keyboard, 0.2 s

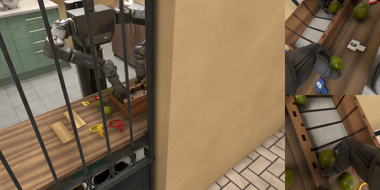R -159 784 1104, -27 96 12, 87 29 -39, 46, tips 13 0 105, 12 79 105, 5 36 62, -8 33 55, -18 33 50. L -56 816 1328, -14 98 17, -11 -18 98, 31, tips 13 -9 104, 13 -68 105, 5 -38 53, -8 -35 47, -18 -35 43. Base. Camera 841, -2 57 82, 100 3 0

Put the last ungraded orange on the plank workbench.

L> z11 thumb 0 3 0 index 0 -4 0 middle 0 0 3 ring 0 1 3 little 0 1 3
